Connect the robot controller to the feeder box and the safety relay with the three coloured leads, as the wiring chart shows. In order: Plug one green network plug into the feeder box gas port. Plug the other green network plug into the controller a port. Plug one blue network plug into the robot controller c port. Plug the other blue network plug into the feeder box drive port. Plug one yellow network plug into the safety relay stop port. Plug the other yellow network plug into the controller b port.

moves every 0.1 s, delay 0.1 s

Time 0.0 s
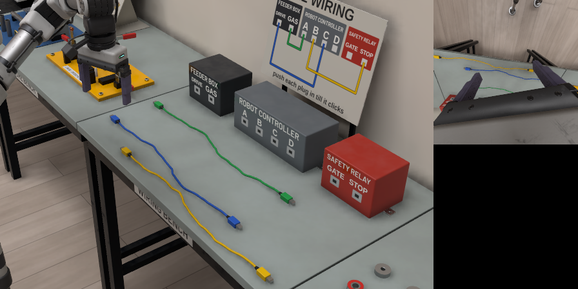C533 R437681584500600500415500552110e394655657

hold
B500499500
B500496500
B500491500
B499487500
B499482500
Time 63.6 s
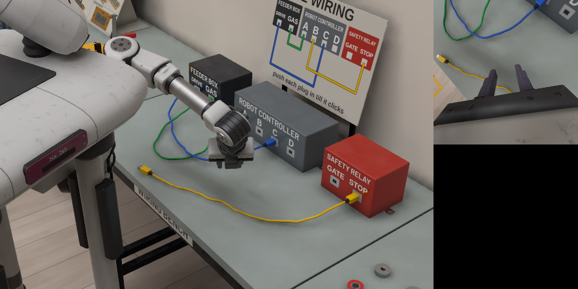C533 R507740601496582557600499508040e440674623

R449501517499480501500
R450502516500480500500
R450502516500480500500
R450502516500480501500
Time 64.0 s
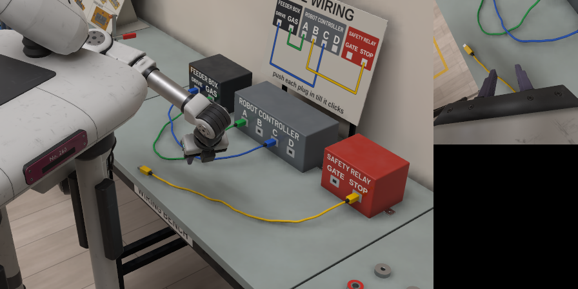C533 R484741609479582553592499538040e419669621

R452504515500480501500
R455506514500480501500
R461511512500481500500
R468515511500483500500
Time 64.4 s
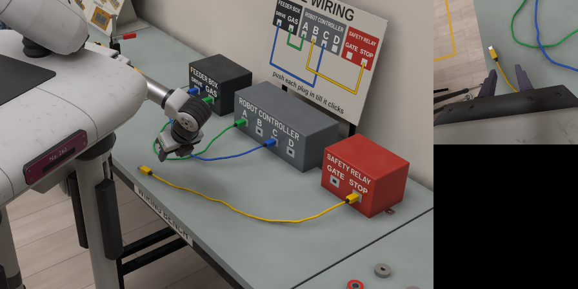C533 R467743615466582546580500560040e406670619

R478516508500486500500
R488514505500490500500
R495509502
hold
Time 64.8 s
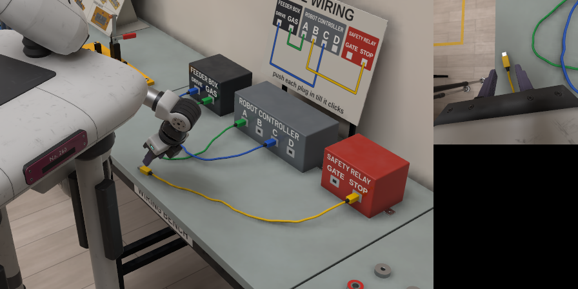C533 R457749618457582537566500576040e399673618

hold
hold
R497505504500500501500
R492511508
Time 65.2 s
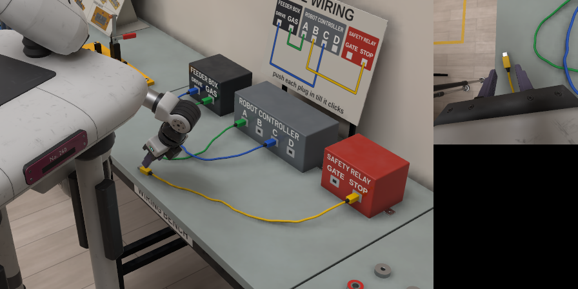C533 R456750619457582538566500576040e399673618

R489517510
R489520510
R492519508
R495515505
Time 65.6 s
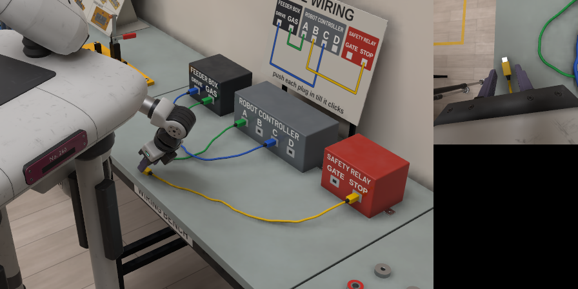C533 R452757622456582537565500576040e396676617

R498508502
R499503501
hold
R500500500500500500460
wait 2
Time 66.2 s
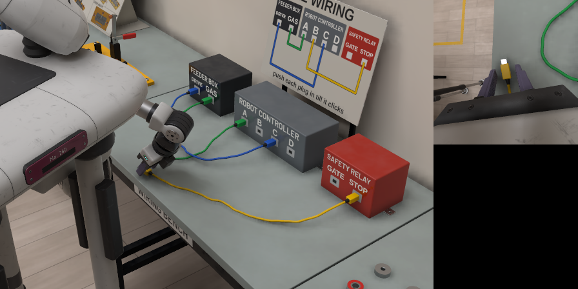C533 R451760623456582537565500576040e395678618

hold
hold
hold
hold
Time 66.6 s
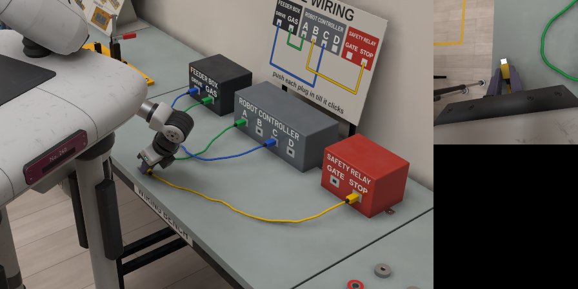C533 R451760623456582537565500576017e395678618

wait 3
R500488501500502500500
R502475502500506500500
R507465504500512500500
R512465507500516500500
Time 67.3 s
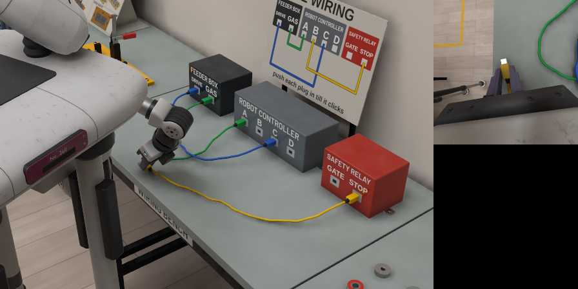C533 R452753624459582540570500572017e393672615

R519475510500519500500
R525488512500520500500
R529497513501521500500
R529500514501521500500
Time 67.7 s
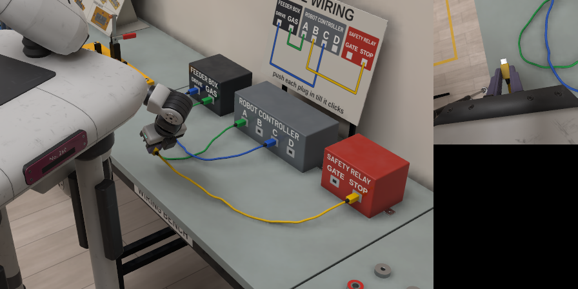C533 R461745628470582549586501551017e394668614

R529501513500520499500
R529500513500520499500e501515506
R530500513500521500500e498526509
R529500513500521500500
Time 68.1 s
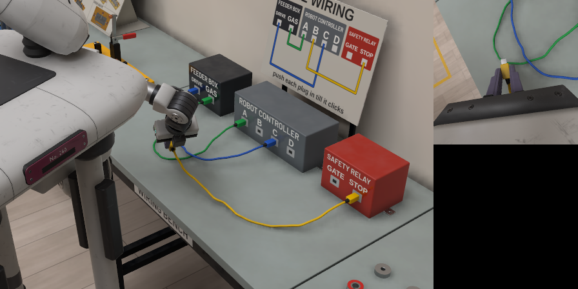C533 R473745633486582556597500524017e395673616

R529500512500520499500
R529500511500520499500
R530500511500521500500
R530500512500521500500
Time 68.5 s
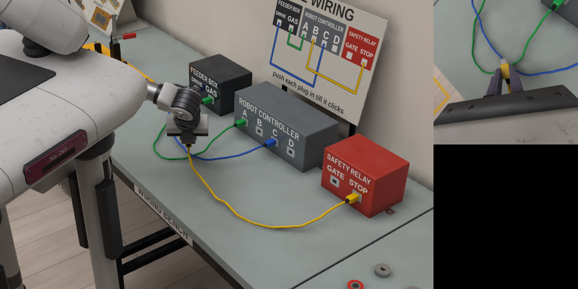C533 R484745638502582557600501495017e397676618

R529500511500520499500
R529500511500520499500
R529500511500521499500
R529500511500521499500
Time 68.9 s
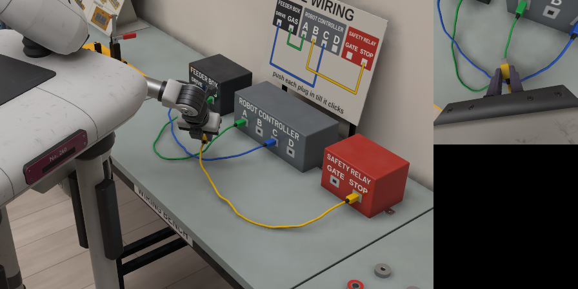C533 R497745643519582554594500467017e398678619

R529500510500520500500
R529500510500520500500
R529502511500520500500
R528505511500520499500
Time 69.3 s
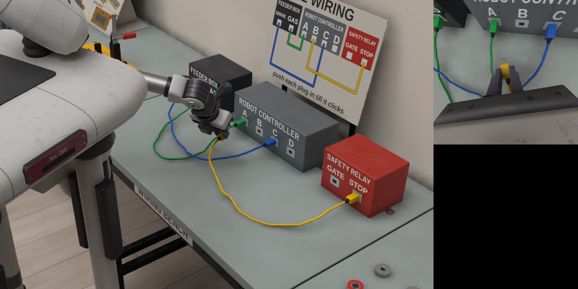C533 R509745647533582546581500441017e401681621

R527511512500520499500
R526515514500519499500
R524512515500513500500
R520506513500506500500
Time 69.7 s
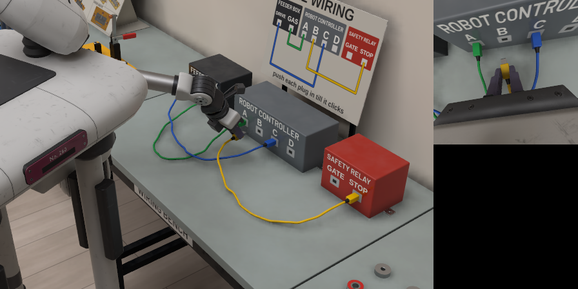C533 R519749652544582537564500423017e404685623

R512502508
hold
hold
hold
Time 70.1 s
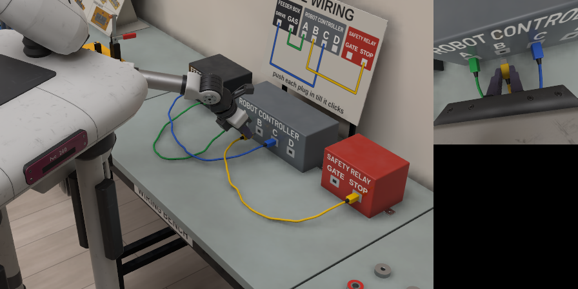C533 R524750655546582534560500420017e409688624

hold
R502500501500501500500
R505499502
R507499503500501500500
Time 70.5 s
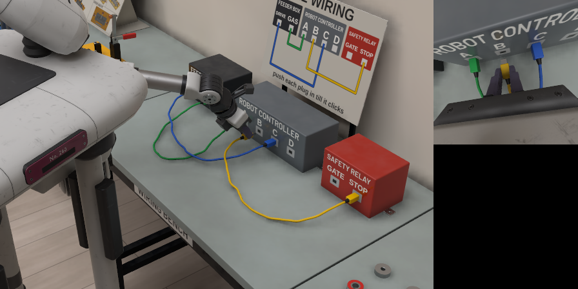C533 R525750656547582534559500419017e409688624

R506499504
R505500504
R505500503
R505500503
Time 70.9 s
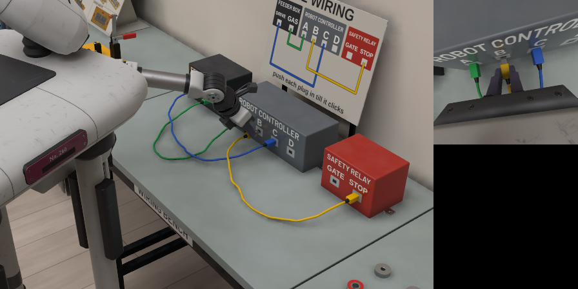C533 R527750657547582534559500419017e412688625

R504500504
hold
hold
hold
R504500503
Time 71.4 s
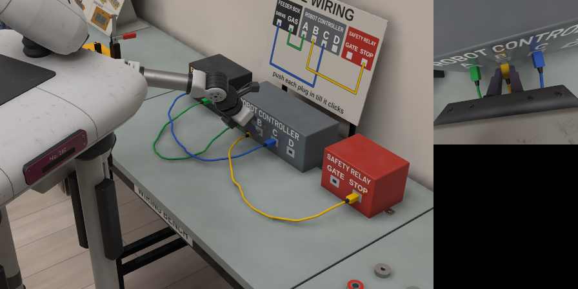C533 R528750658547582534559500419017e413688625

R506500505
R508500506
R507500506
R507501506
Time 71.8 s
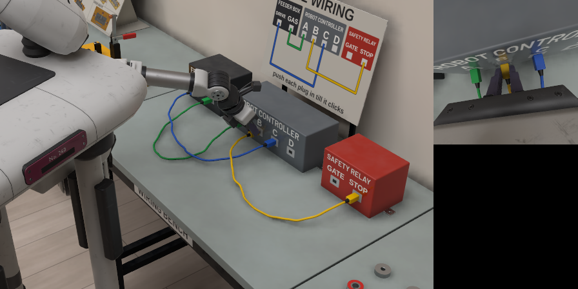C533 R529750659546583533559500419017e414689625

R506501505
R503501502
R501501501
R500500500
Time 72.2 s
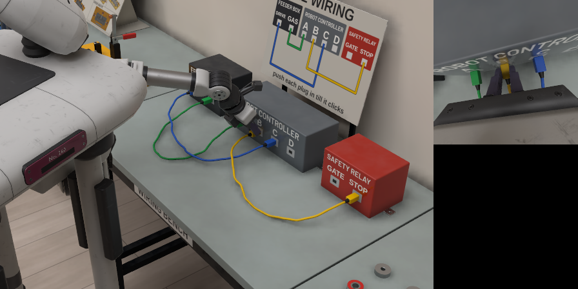C533 R530750659546582533559500419017e415689625

R499500499e498496499
R499500499
hold
R499500499
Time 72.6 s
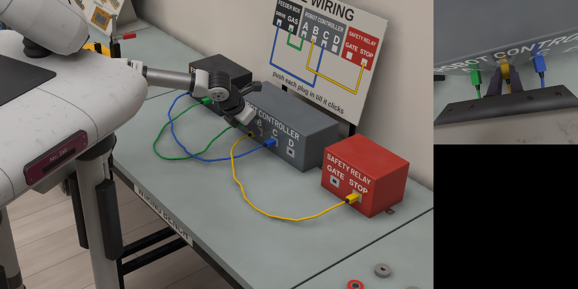C533 R530750659547581534559500419017e415688625

hold
R499500499500500500523
hold
hold
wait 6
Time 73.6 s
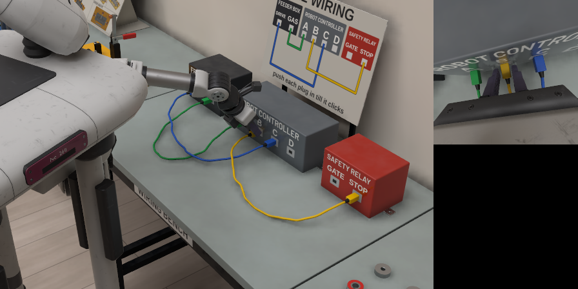C533 R530750659547582534559500419040e414688625

hold
R499499499
R496493497
R492485494500500500506
R486475490
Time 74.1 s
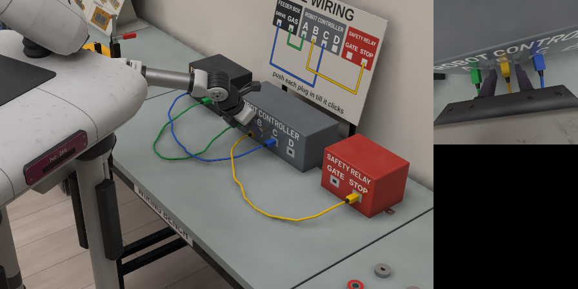C533 R529748658547582534559500419040e412686625

R481469487500500500532
R478465484
R476465483500500500540
R476468482500500501540
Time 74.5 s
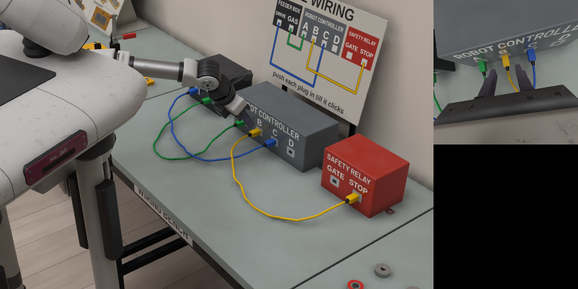C533 R521736652547581534559500419040e403678620

R477472484499500501540
R482478487499500500540
R488485492500500500540
R495493496500501500540
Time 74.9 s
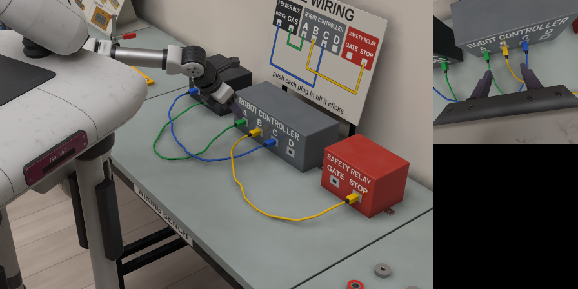C533 R513726647547582534559500419068e396673617

R499498499500501500528
hold
hold
hold
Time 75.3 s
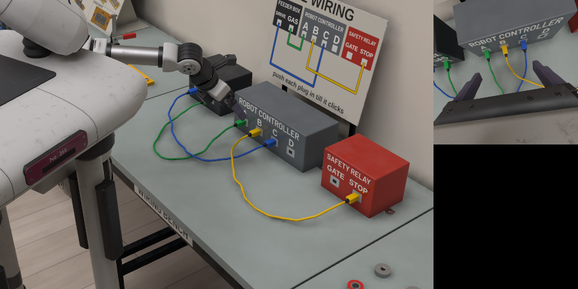C533 R512724646547582534558500419110e394672616

hold
hold
hold
hold
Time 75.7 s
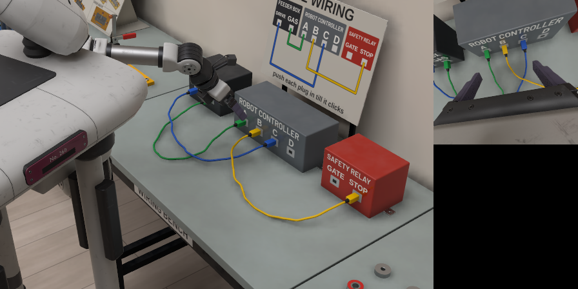C533 R512724646547582534558500419110e394672616

hold
hold
hold
hold
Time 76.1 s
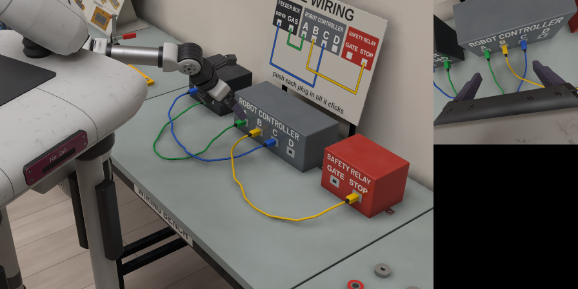C533 R512724646547582534558500419110e394672616

done
